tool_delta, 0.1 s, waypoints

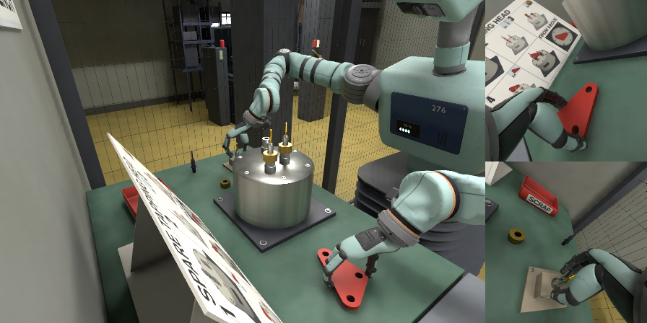R -31 377 817, 0 100 0, -100 0 6, 30, tips 13 18 105, 18 61 105, 3 60 105. L 184 412 347, -1 100 3, 99 0 12, 64, tips 13 -3 105, 18 -79 105, 4 -79 106. Base. Camera 429, -1 44 90, 100 3 0

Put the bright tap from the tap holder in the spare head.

R500500499501501499495t500505500i499497500m500497500 L500500500500500500485t502467495i500521500m500512499 B500500500
